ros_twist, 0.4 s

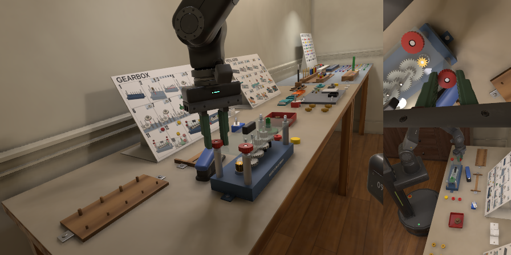R 460 -139 114, 0 0 -100, 92 40 0, 26. Base. Camera 437 336 287, 14 -95 -28, -99 -11 -12

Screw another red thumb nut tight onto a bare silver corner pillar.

twist: {linear: {x: 0.000, y: 0.000, z: 0.000}, angular: {x: 0.00, y: 0.00, z: -0.83}}
gripper: {position: 0.016}
cmd_vel: {linear: {x: 0.000, y: 0.000}, angular: {z: 0.000}}
